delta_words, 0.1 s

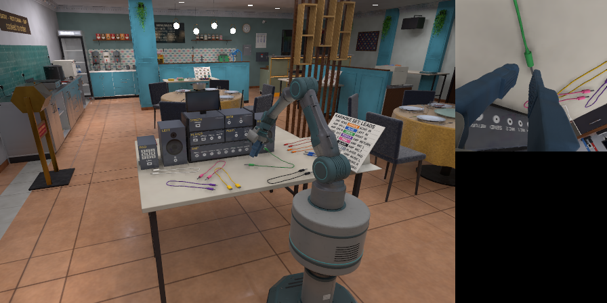R 153 640 1607, -38 91 -14, -52 -34 -78, 21. Base. Camera 1511, 0 36 93, 100 1 0

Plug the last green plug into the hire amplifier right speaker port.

R right 1 down 2 away 2 tipnear 1 ccw 9 tipleft 2
